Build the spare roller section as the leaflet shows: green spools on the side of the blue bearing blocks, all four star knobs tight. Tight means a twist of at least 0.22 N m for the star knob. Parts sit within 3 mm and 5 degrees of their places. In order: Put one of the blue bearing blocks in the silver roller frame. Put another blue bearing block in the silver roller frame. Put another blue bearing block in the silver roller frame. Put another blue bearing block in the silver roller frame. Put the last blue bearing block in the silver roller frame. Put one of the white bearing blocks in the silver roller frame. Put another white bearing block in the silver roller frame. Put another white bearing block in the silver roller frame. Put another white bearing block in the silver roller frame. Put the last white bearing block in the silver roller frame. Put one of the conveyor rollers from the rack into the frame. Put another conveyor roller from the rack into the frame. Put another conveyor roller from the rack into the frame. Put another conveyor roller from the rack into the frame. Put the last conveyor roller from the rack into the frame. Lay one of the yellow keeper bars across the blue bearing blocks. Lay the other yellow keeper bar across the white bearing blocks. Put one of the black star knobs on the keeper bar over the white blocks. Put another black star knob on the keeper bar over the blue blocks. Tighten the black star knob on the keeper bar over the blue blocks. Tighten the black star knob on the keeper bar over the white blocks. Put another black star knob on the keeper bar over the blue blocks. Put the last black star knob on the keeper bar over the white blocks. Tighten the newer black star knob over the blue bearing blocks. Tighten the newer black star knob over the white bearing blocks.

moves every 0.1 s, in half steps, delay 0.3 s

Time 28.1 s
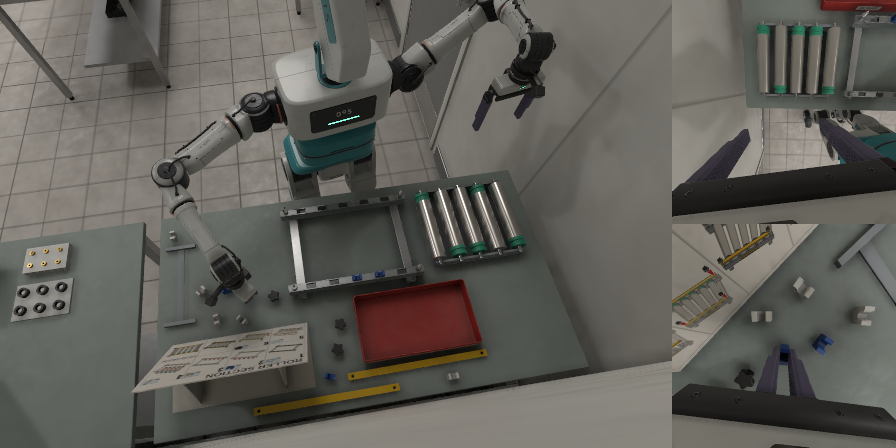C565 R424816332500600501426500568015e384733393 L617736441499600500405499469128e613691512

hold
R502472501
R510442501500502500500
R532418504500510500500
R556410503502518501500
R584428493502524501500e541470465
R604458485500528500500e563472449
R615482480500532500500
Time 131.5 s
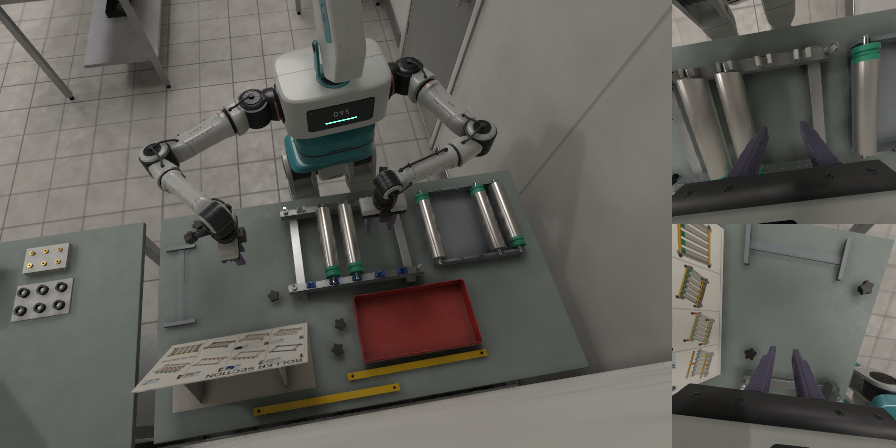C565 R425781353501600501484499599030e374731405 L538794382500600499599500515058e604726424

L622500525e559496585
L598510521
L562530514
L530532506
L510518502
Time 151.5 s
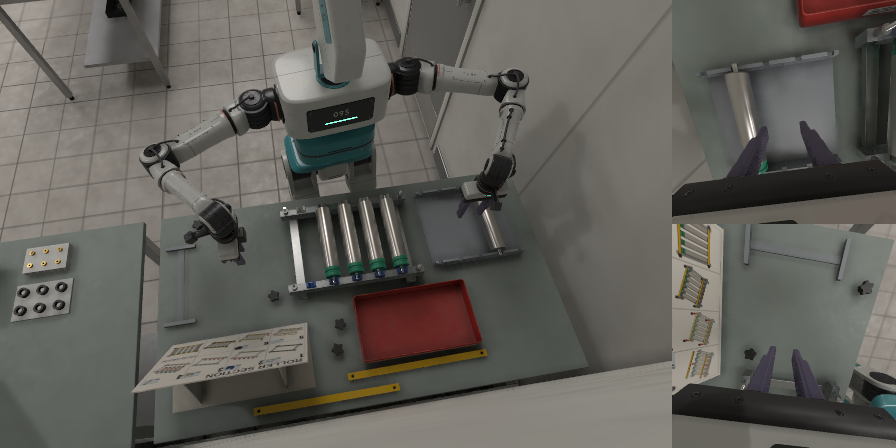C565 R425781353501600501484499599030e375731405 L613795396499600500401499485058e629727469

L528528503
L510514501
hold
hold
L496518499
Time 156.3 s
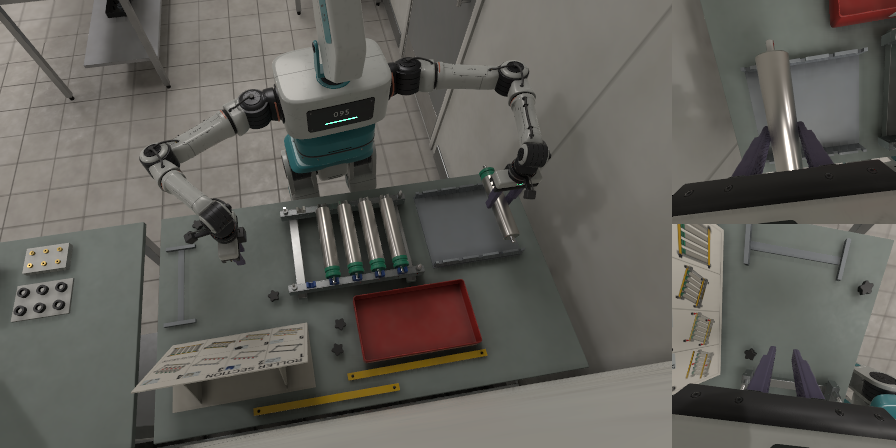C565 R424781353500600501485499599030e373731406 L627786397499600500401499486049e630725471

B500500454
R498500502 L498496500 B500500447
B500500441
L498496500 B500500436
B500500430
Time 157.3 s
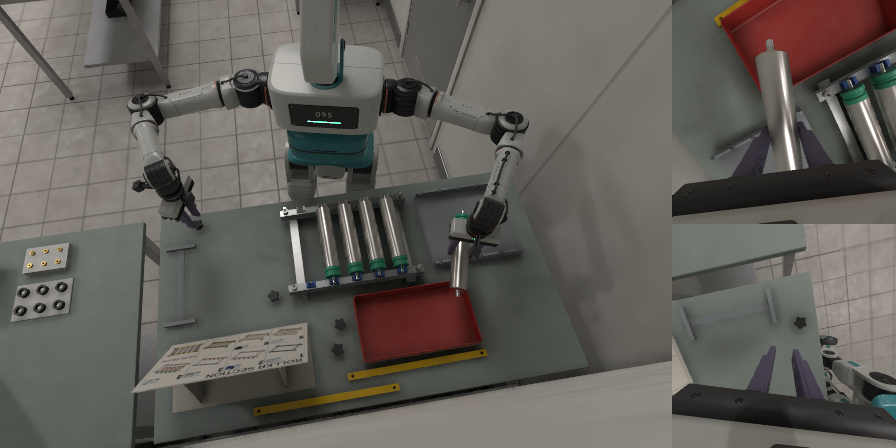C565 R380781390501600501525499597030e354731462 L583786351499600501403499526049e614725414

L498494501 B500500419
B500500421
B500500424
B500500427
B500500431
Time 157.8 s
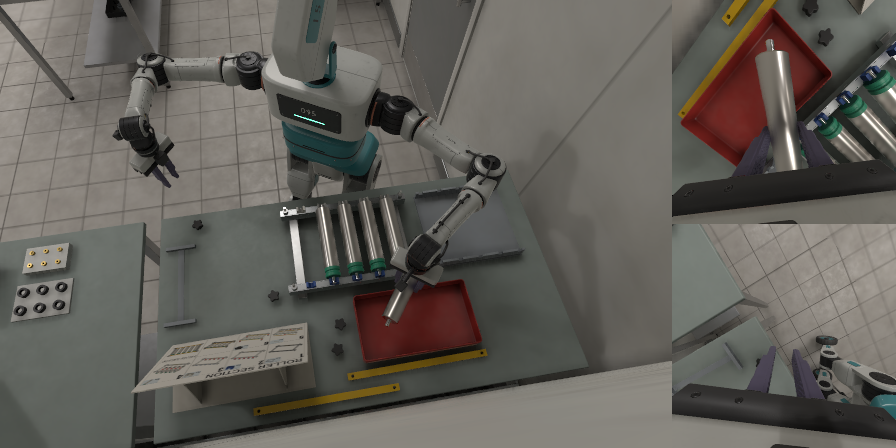C565 R358781428501600500553499585030e356731505 L540786329500600501416499554049e588725380

B500500436
R500500500 B500500441
L503496500 B500500448
B500500456
R500500500 B500500463
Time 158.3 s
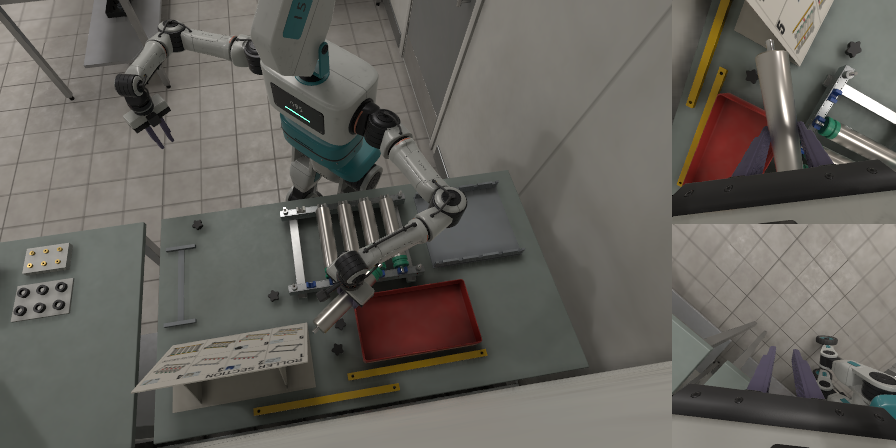C565 R350781462501600500572499569030e364731533 L502786322500600501431499573049e565725361

B500500471
L502496501 B500500480
R501500498 B500500489
L503496500
hold
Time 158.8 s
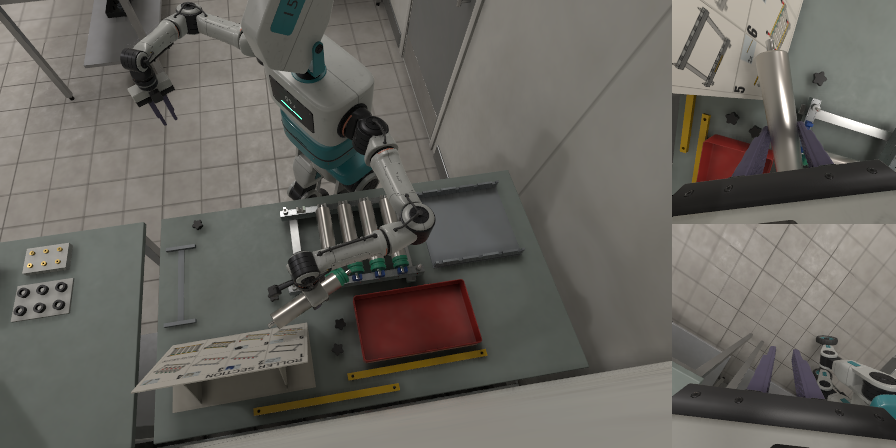C565 R349781486501600500583499556030e375731555 L476786322500600501445499583049e544725351

R500500500
hold
hold
L499498517500520500500
L498502537500542500500
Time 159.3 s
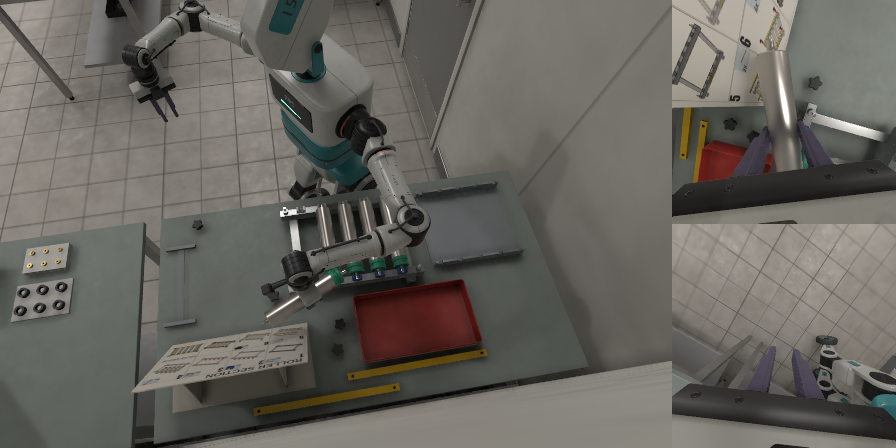C565 R349781487501600500583499555030e376731555 L474786322500600501446499584049e543725350

L498504557500564500500
L498504570500580500500
L497504577500588500500
L497504577501588498500
L495506576503588500500e502498501
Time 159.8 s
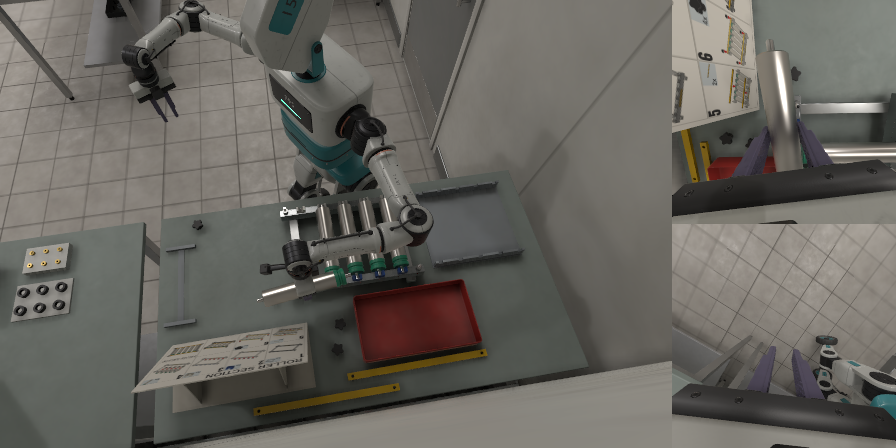C565 R349781487501600500583499555030e376731555 L474787333500600500489500599049e546727351

L495508576503590500500e500496500
L498508576500590500500e500498500
L498508576500590500500e494500498
L498510573501588498500e488500496
L497514567503582500500e485498496
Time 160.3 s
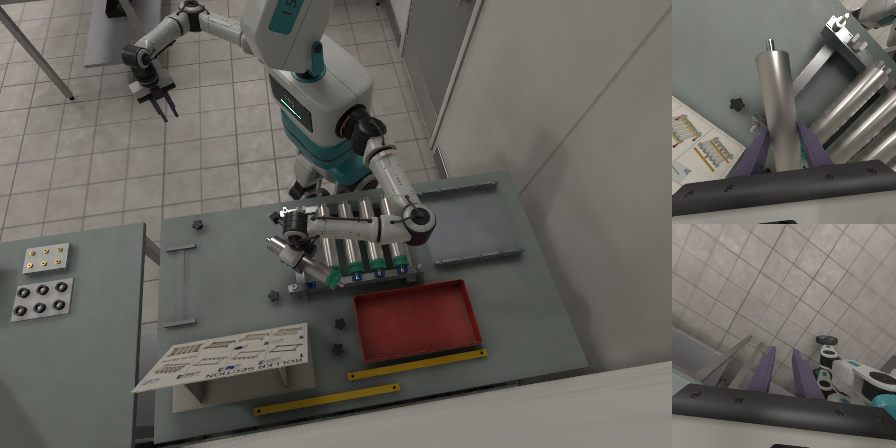C565 R349781487501600500583499555030e376731555 L473790354501600500568499573049e547727352

L497522549502560501500
L496528533502536501500
L499536520500518500500
L501536508
L500520503
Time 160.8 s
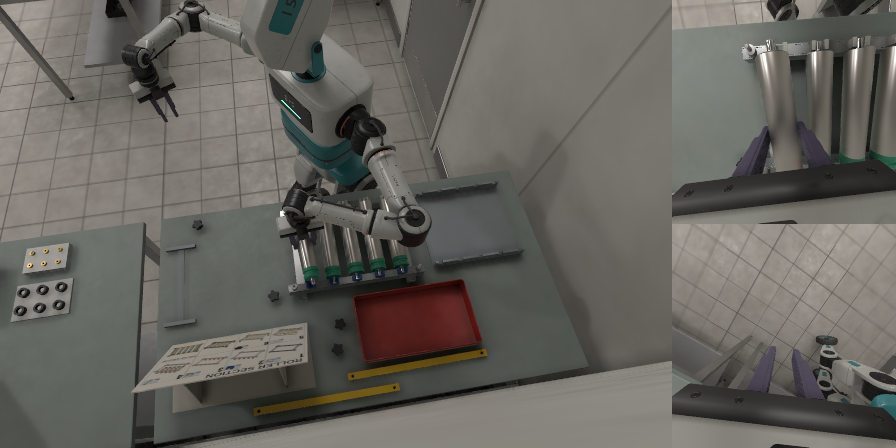C565 R349781487501600500583499555030e376731555 L472796369501600500599499517049e544728350

hold
hold
hold
hold
hold
L500500500
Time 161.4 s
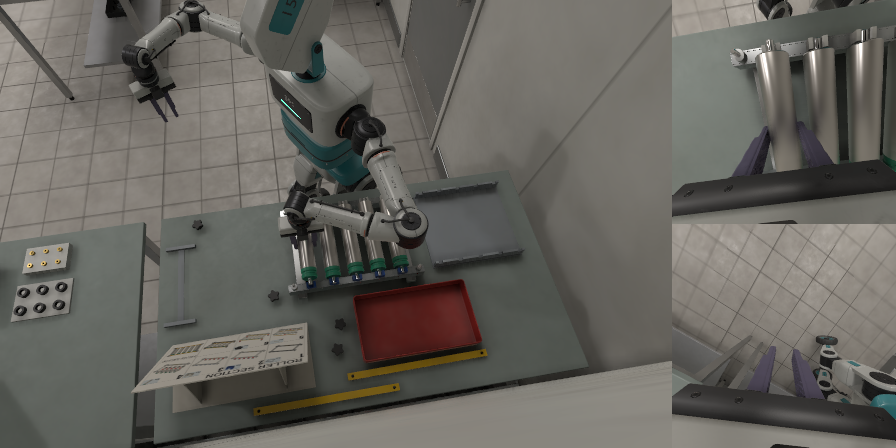C565 R349781487501600500583499555030e376731555 L472801370501600500599499515049e543729350

L503504500
L503506500
L502506501
L502508501
L502508501
L500508500
L500508500
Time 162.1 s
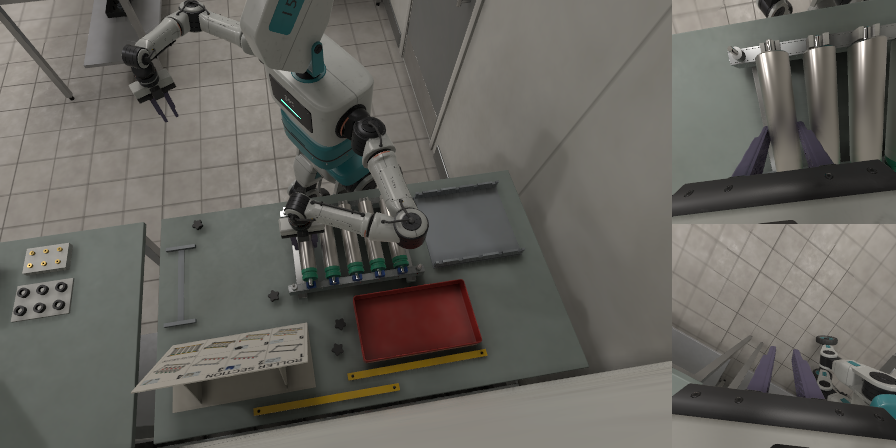C565 R349781487501600500583499555030e376731555 L472803370501600500599499515049e544730350

L499508502
L500506503
hold
hold
L500496500
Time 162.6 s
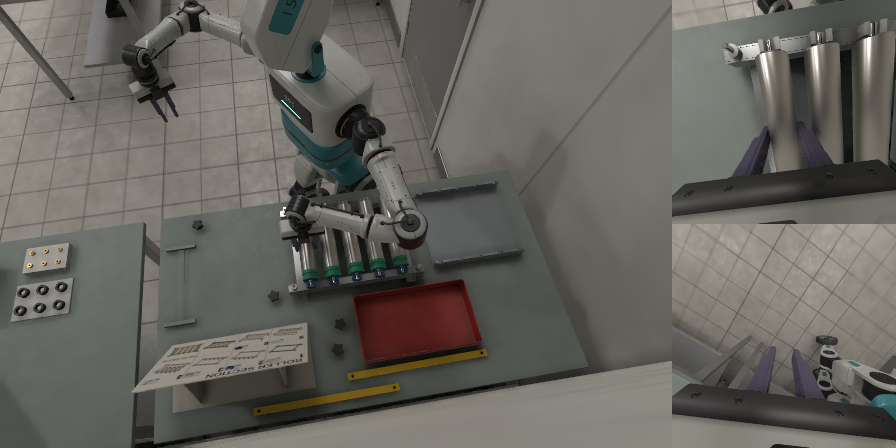C565 R349781487501600500583499555030e376731555 L472806370501600500599499515049e543731350

hold
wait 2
L500500500500500500515
L500500500500500500509
hold
hold
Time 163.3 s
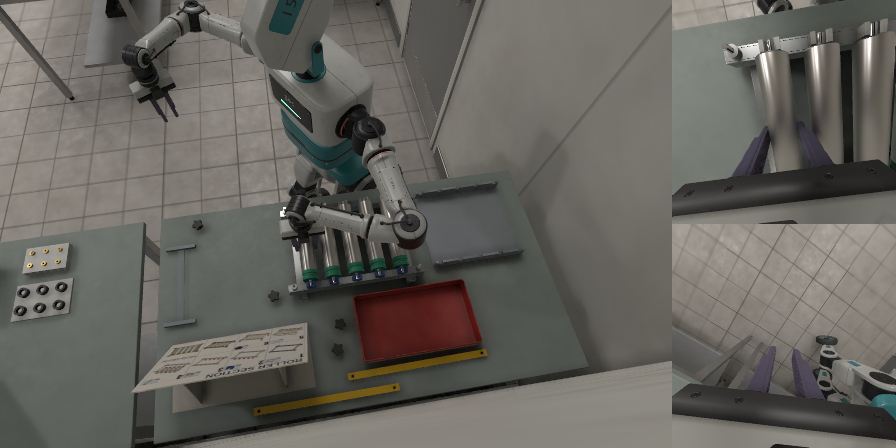C565 R349781487501600500583499555030e376731555 L472806370501600500599499515049e543731350

hold
hold
L500492500
L500470497
L507450488500494500497
L529442464500482500507
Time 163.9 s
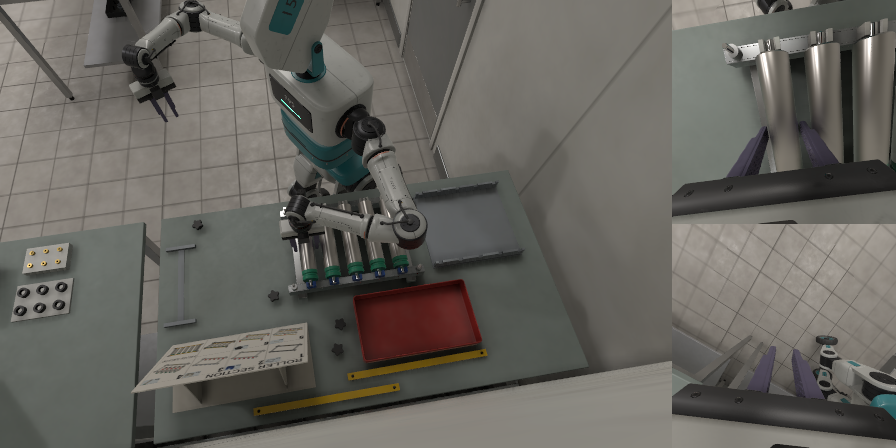C565 R349781487501600500583499555030e376731555 L472806370501600500599499515058e543731350

L550448438500468500490
L564468421500460500500
L572486411500456500500
L574494408500456500500
L578496406498456499497
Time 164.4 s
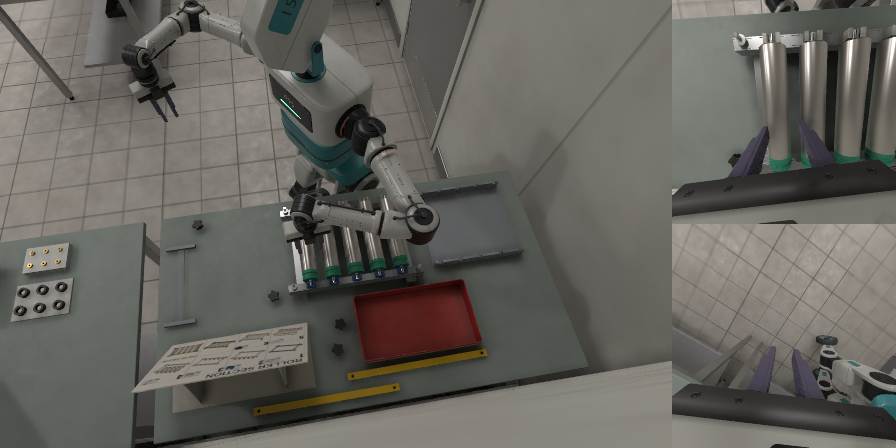C565 R349781487501600500583499555030e376731555 L480793360500600500595500531055e557730356

L577496405498456499500
L575496404497456500496
L575496407497454500500
L574494408498454499497
L573496407497456497500
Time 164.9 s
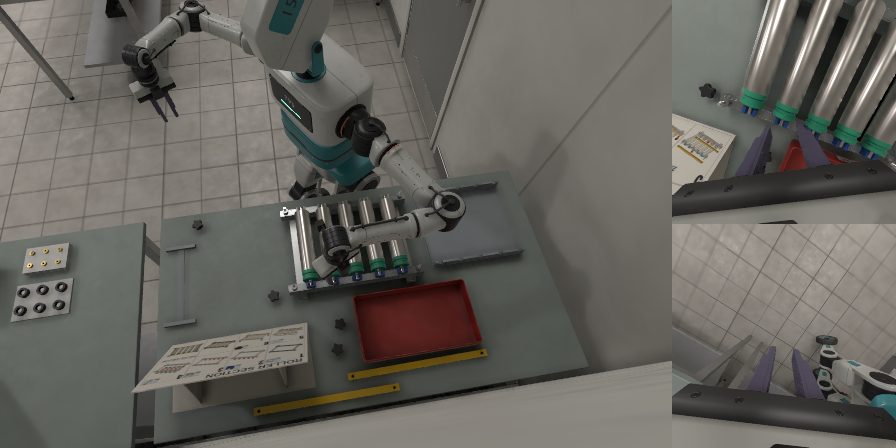C565 R349781487501600500583499555030e376731555 L501792335499600501574500568041e571732365

L574498405496456499496
L575498404497456500500
L575496401498456499497
L573496403497456497500
L573496407497456497496
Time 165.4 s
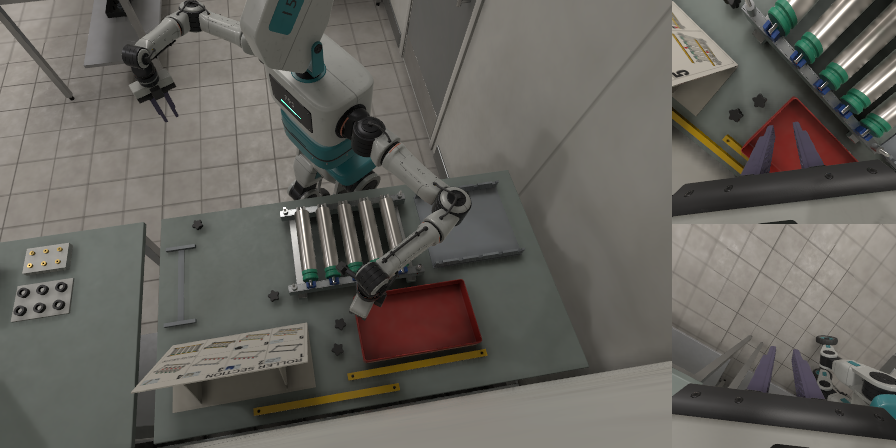C565 R349781487501600500583499555030e376731555 L522790310499600499539501592034e572732366

L570492410496456499500
L562492417494460498500
L548494434497468497500
Re499500502 L535496454497478497500e449482474
L517498475497490497500
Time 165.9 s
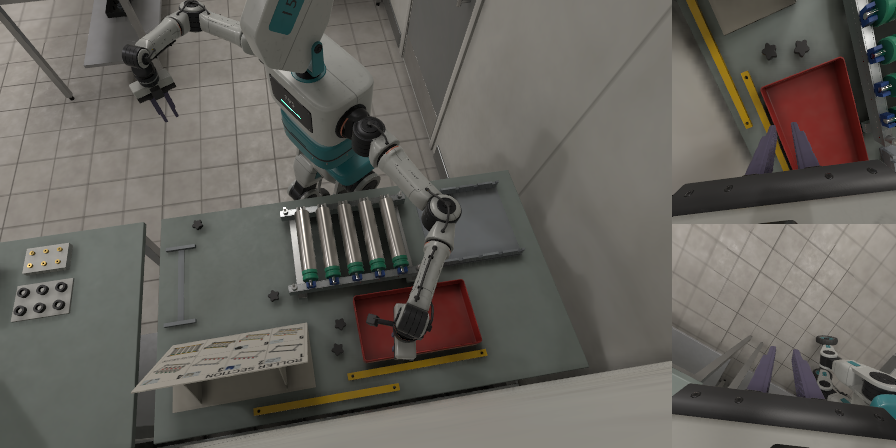C565 R349781487501600500583499555030e376731555 L542789286499600499498501600027e560731358

L503498490497498497503
hold
L497500497498500499500
hold
L500500500500500500496
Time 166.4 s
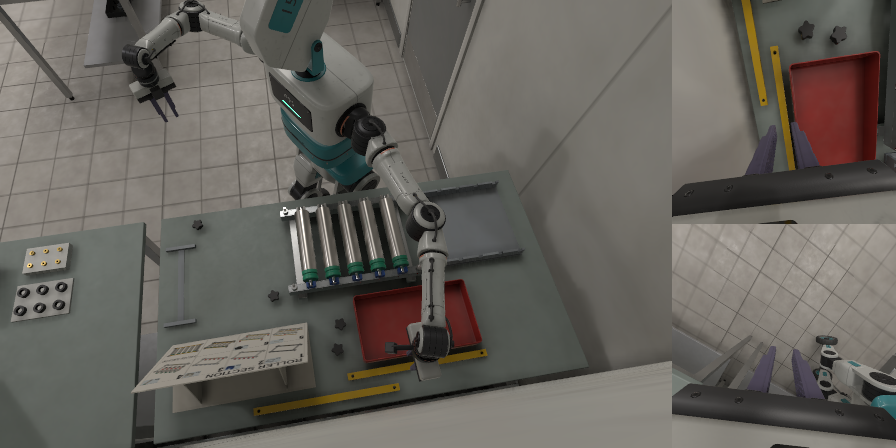C565 R349781487501600500583499555030e376731555 L549788278500600498484502599027e553728354

hold
hold
L501530496500500500515
L501560493498500499505
L499574492
L499572492
